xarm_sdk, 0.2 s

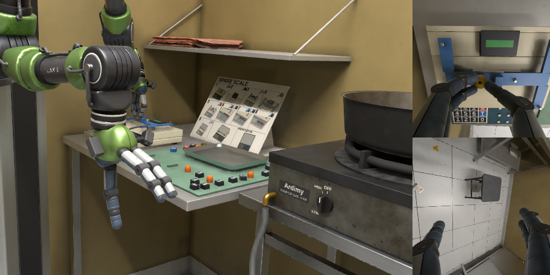R 335 -397 148, 48 -34 -81, 66 -47 59, 126, tips 0 -75 146, 12 74 147, -12 74 147. L 61 725 110, 1 1 -100, 65 -76 0, 10, tips 0 14 144, 12 -14 146, -12 -13 146. Base. Camera 497 -1076 423, -8 97 -21, 99 9 5
right.set_servo_cartesian([334.7, -397.3, 148.2, 144.2, -0.1, 54.8])
right.set_gripper_position(850)
right.move_thumb(0.0, -74.9, 145.6)
right.move_index(11.5, 73.7, 146.7)
right.move_middle(-11.5, 73.7, 146.7)
left.set_servo_cartesian([61.2, 725.5, 109.7, -179.9, -0.7, 40.9])
left.set_gripper_position(69)
left.move_thumb(0.0, 13.7, 144.3)
left.move_index(11.5, -13.8, 146.2)
left.move_middle(-11.5, -13.4, 146.0)
base.move(0.0, 0.0, 0.0)

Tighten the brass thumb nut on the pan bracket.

right.set_servo_cartesian([335.1, -396.8, 148.5, 144.2, -0.1, 54.8])
right.move_thumb(0.0, -74.8, 145.6)
right.move_index(11.5, 73.6, 146.8)
right.move_middle(-11.5, 73.6, 146.8)
left.set_servo_cartesian([62.6, 726.3, 113.4, -179.9, -0.6, 50.9])
left.set_gripper_position(91)
left.move_thumb(0.0, 14.9, 144.3)
left.move_index(11.5, -15.8, 146.2)
left.move_middle(-11.5, -15.4, 146.0)
base.move(0.1, 0.0, 0.0)
